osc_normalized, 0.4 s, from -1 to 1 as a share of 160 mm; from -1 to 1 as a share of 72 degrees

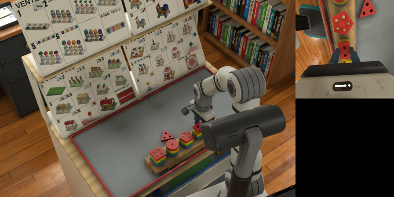R 423 -23 942, 0 0 -100, 98 21 0, 34. Base. Camera -503 559 2299, 63 -24 -74, -38 -92 -3

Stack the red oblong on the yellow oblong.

[0.000, 0.000, -0.088, 0.000, 0.000, 0.000, 0.46, 0.000, 0.000, 0.000]
